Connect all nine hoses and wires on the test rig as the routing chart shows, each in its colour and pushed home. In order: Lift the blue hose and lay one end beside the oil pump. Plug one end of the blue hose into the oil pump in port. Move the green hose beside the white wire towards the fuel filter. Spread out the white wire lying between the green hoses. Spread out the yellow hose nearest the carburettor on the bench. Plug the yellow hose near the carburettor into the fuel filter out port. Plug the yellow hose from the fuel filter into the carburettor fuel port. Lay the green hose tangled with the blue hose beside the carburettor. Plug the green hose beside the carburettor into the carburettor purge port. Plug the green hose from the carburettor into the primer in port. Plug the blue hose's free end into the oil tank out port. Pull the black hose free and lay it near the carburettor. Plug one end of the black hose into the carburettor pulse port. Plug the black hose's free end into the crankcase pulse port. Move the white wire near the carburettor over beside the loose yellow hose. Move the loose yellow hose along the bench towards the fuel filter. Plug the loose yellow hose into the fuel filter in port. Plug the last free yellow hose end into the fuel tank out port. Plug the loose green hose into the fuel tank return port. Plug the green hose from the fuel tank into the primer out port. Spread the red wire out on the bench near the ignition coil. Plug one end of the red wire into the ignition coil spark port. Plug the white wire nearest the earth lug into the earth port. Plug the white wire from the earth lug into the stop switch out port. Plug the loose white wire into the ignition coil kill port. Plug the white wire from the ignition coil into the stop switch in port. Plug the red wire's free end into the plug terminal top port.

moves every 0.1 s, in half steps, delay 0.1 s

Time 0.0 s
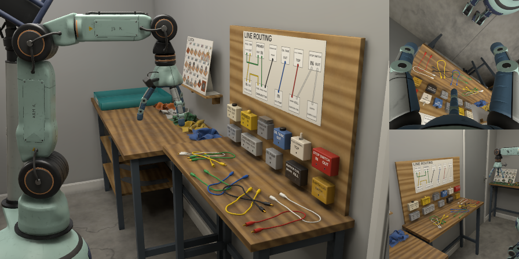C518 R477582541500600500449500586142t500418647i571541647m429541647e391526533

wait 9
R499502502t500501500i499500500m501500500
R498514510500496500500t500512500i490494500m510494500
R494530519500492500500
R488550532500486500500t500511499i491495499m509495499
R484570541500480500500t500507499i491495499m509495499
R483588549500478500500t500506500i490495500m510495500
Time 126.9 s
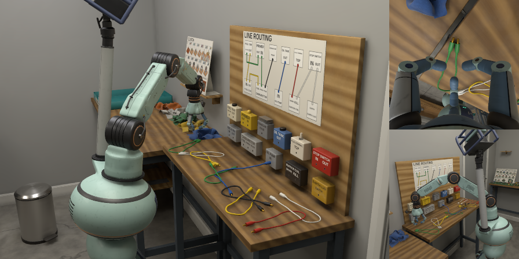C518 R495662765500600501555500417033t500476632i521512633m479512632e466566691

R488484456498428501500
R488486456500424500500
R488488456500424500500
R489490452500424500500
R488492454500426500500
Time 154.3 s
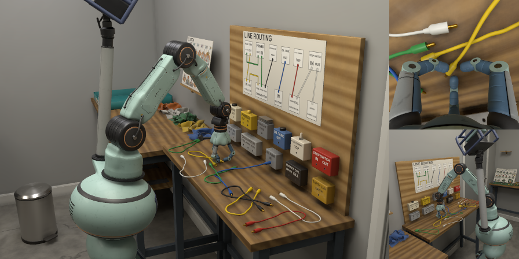C518 R524681697499600499556501583023t500481631i518510631m483510631e482551661

Ri491495495
Ri495496497m504496497
Rt500506497i495495497m502495498
R500502500m503496498
Rt500508497i495495498m504495498
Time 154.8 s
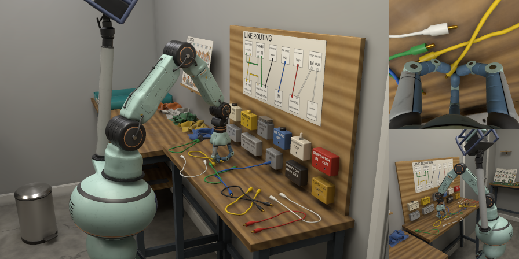C518 R524681697500600500556501583011t500484631i509508628m491508628e482551661

Rt500508496m504495498
hold
hold
R500494500
R500482502500498500500
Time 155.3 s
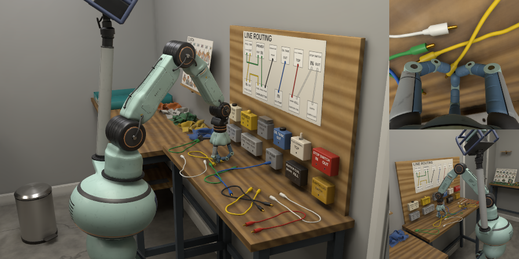C518 R524681697500600500556501583009t500484632i508507628m492507628e482551661

R499468506
R498460510500496500500
R498450516500492500500
R498442524500490500500
R496434534500486500500
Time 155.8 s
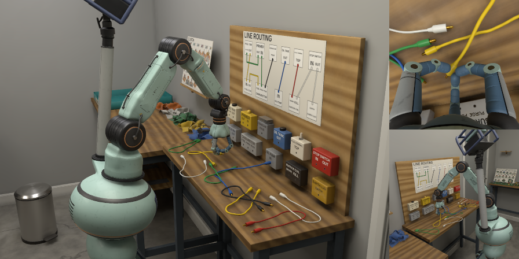C518 R523670700500600500552500585009t500484632i508507628m492507628e478547658

R495430540500482500500
R495428540499480498500
R494428535497478495500
R492426533498476493500
R494422532496474491500
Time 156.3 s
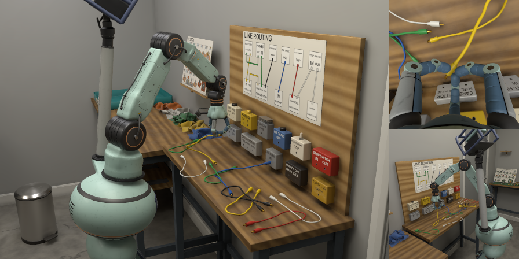C518 R522651710503600499536500593008t500484632i507507628m493507628e471542657

R493424531497474489500
R491424531498474489500
R489424530498474489500
R489422530498472489500
R491424529498472489500
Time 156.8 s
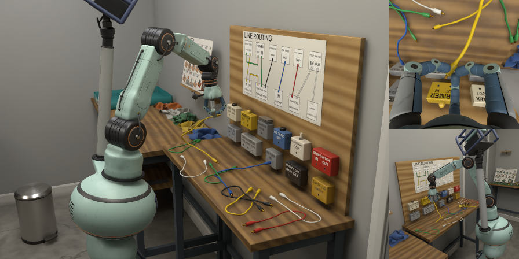C518 R520630718514599499511500599008t500484632i507507628m493507628e463538654

R493426529499474487500
R497424528499474485500
R498422526501474486500
R500420525503474486500
R502420525504474482500
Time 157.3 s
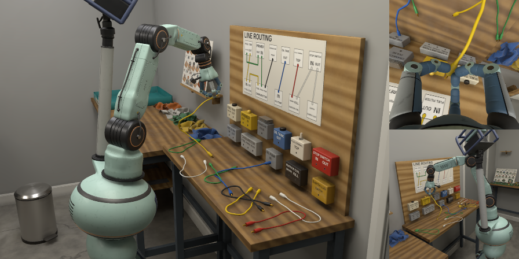C518 R519610725525597503489500599008t500484632i507507628m493507628e457535652

R507422522505476481500
R509420521505476481500
R514422520507476479500
R516424518508476477500
R517422516509476478500
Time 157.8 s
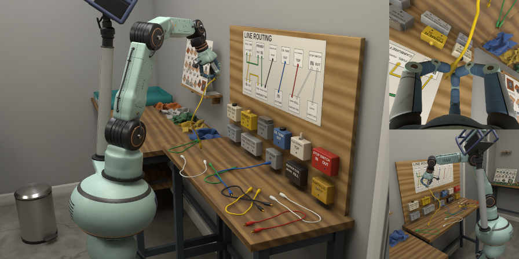C518 R522586732541590516463500593008t500484632i507507628m493507628e453532647

R517422516511478480500
R517424516511478480500
R513434515511480482500
R509448513510486486500
R506464510506490491500
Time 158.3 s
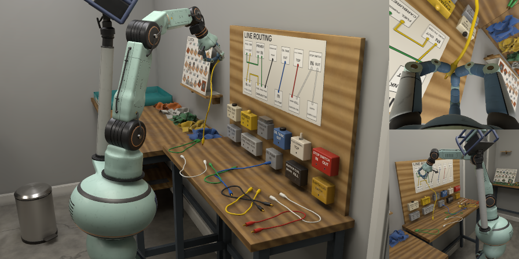C518 R526568737551580532447500585008t500484632i507507628m493507628e450530643

R504480507503494495500
R501494502
hold
hold
hold
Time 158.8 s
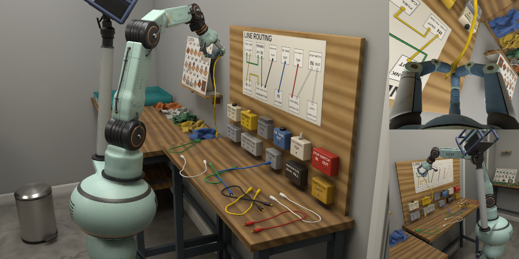C518 R527563738553577537443500582008t500484632i507507628m493507628e450530642

hold
hold
hold
hold
hold
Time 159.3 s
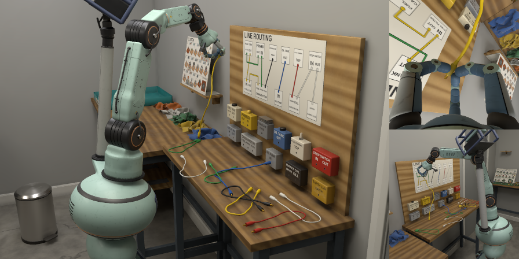C518 R527563738553577537443500582008t500484632i507507628m493507628e450530642

hold
hold
hold
hold
hold
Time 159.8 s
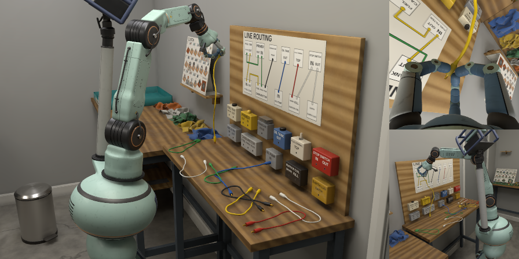C518 R527563738553577537443500582008t500484632i507507628m493507628e450530642

hold
hold
hold
hold
hold
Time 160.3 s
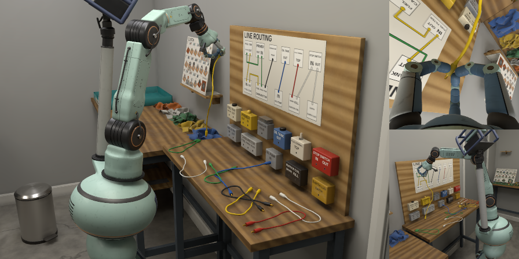C518 R527563738553577537443500582008t500484632i507507628m493507628e450530642

hold
hold
hold
hold
hold
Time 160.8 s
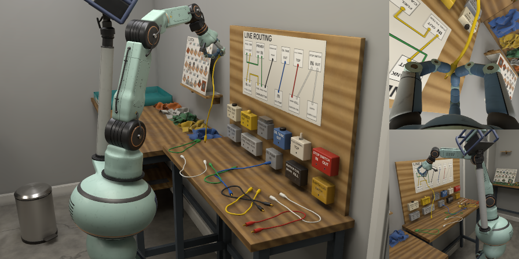C518 R527563738553577537443500582008t500484632i507507628m493507628e450530642

hold
hold
hold
hold
hold
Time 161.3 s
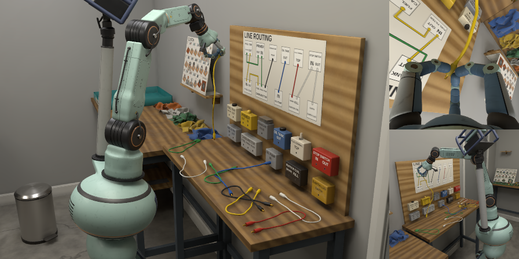C518 R527563738553577537443500582008t500484632i507507628m493507628e450530642

hold
hold
hold
hold
hold
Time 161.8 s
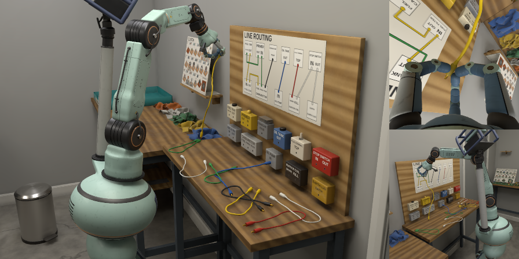C518 R527563738553577537443500582008t500484632i507507628m493507628e450530642

hold
hold
hold
hold
hold
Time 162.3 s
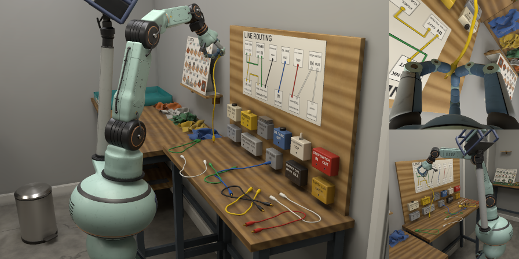C518 R527563738553577537443500582008t500484632i507507628m493507628e450530642

hold
hold
hold
hold
hold
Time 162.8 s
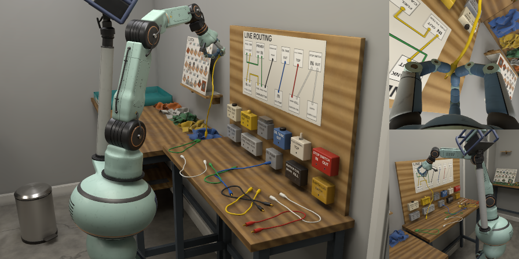C518 R527563738553577537443500582008t500484632i507507628m493507628e450530642

hold
hold
hold
hold
hold
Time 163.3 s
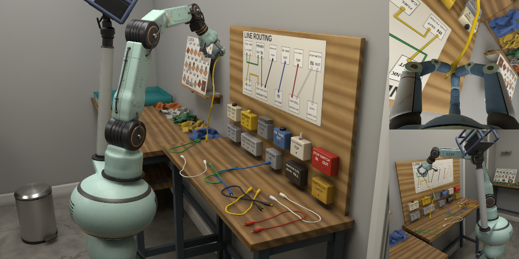C518 R527563738553577537443500582008t500484632i507507628m493507628e450530642

hold
hold
hold
hold
hold
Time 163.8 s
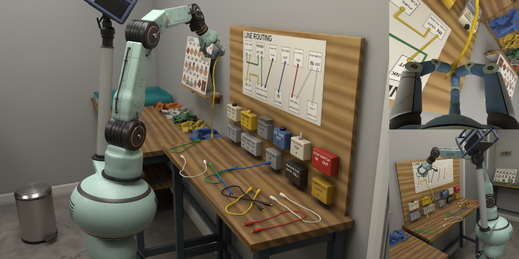C518 R527563738553577537443500582008t500484632i507507628m493507628e450530642

hold
hold
hold
hold
R508508508500502502500
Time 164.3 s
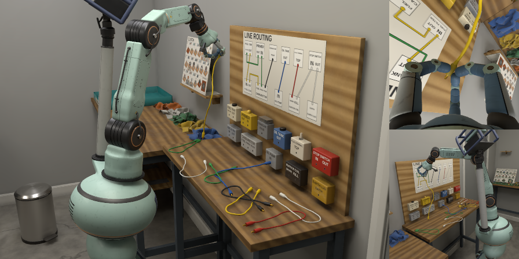C518 R527563738553577537443500582008t500484632i507507628m493507628e450530642

R519520517
R526534527497506503500
R528546529497508505500
R522560522496508507500
R512570511494508507500
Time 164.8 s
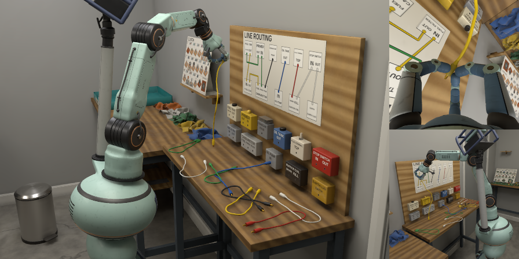C518 R532571744551579533447500585008t500484632i507507628m493507628e454533649

R495572497494508509500
R479572487493508513500
R468566480492508515500
R462562479492508517500
R458560478492508517500
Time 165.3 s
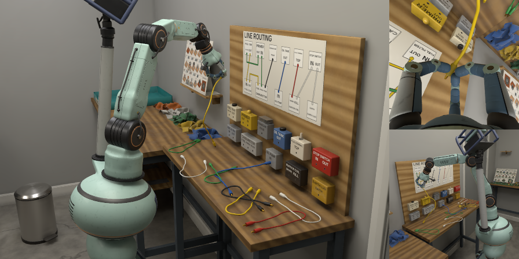C518 R528591741545586524453500588008t500484632i507507628m493507628e455534652

R458560478492508517500
R457560475491508519500
R459560476491508519500
R462560477492506517500
R465562475492506517500
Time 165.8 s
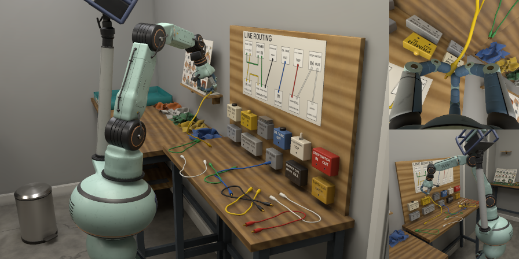C518 R517606735533593515460500591008t500484632i507507628m493507628e454533651

R469564474491506519500
R476566472491506519500
R488568472494506517500
R496570472494504515500
R505570470494502515500
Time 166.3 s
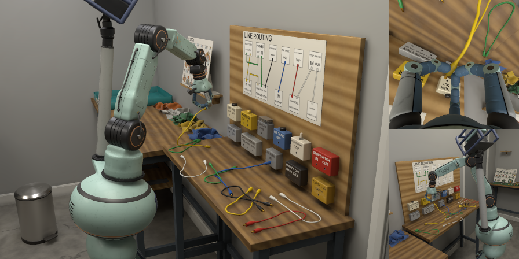C518 R510626727518598506465500594008t500484632i507507628m493507628e456534652

R511570470494500515500
R519568474495500513500
R524568477495500511500
R527568482498500510500
R530568487498500508500
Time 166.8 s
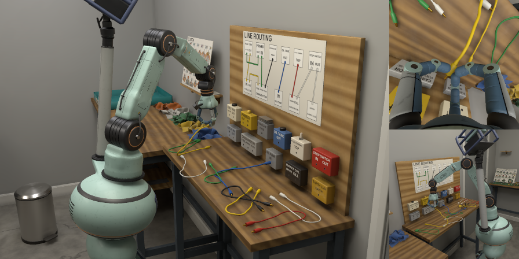C518 R513643720506600502466500594008t500484632i507507628m493507627e464539657

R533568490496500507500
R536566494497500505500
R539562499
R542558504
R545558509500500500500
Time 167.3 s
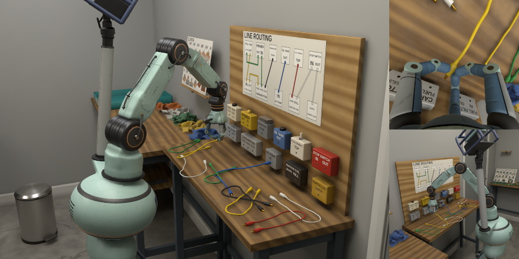C518 R523663718500600499466501594007t500484632i507507628m493507627e475549664

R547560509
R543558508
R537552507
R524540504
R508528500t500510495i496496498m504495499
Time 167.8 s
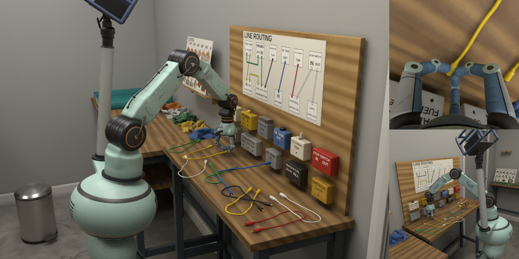C518 R535678720500600499466501594006t500485632i507505628m493507627e486561671

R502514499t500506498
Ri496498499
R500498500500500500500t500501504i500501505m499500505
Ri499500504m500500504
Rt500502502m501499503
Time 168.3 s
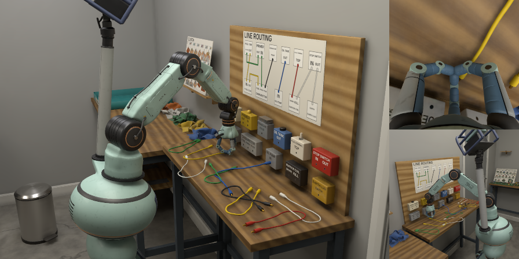C518 R535681720500600499466501594000t500492630i507503630m494504629e487564672

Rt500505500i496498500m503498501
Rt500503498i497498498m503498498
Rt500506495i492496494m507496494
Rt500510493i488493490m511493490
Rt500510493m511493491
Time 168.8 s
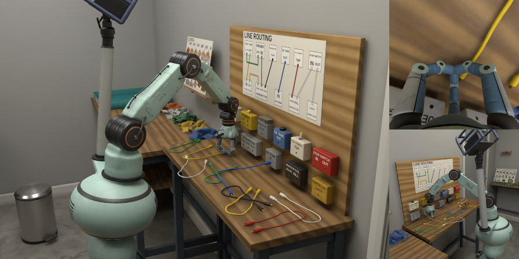C518 R535680720500600499466501594000t500493633i506503632m494504632e487564672

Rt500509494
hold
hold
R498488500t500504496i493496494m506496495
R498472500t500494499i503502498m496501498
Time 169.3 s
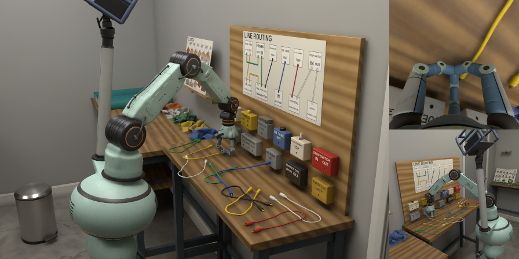C518 R535680720500600499466501594000t500494633i506503632m494504632e487564672

R500456502t500486501i511506500m489506500
R500450502t500487502i511507501m488507501
R500466502t500491501
hold
Ri502501500
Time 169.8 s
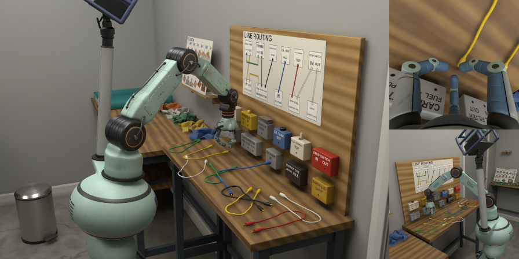C518 R535671720500600499466501594022t500480634i516509632m484510632e484559670

hold
hold
R496494501497492495500
R489486503493484488500
R478476507489472479500
R467468509485460470500
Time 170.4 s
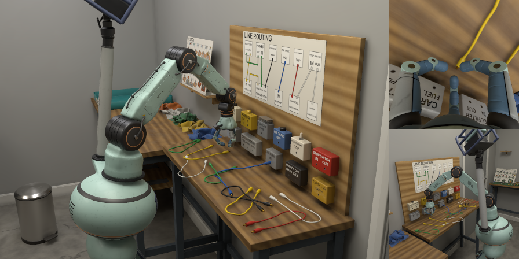C518 R534669720504600497460505592026t500479633i518510632m482511632e482557670

R460464513482448465500
R459466515480442462500
R461472517482440463500
R461480517486440466500
R465488516487440468500
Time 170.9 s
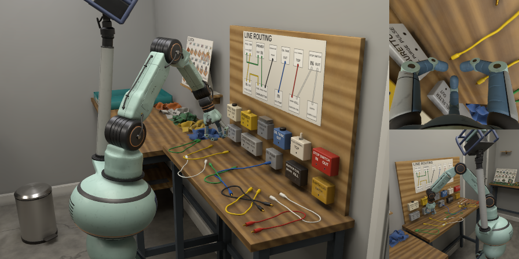C518 R525661724539592492429535561026t500479633i518510632m482511632e468548670

R468494515488440472500
R469498517490440475500
R471498518491442477500
R469500519492442482500
R469500517494444484500
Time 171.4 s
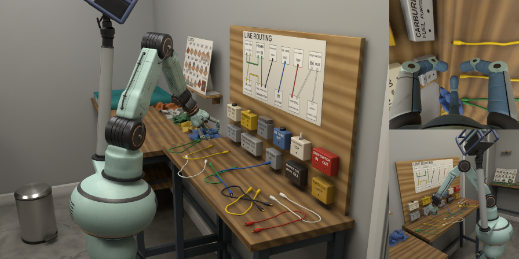C518 R517658729560579512420559512026t500479633i518510632m482511632e460543668

R469504517493444486500
R469506517493444488500
R471510518492448492500
R471516518491448494500
R472520516493452496500
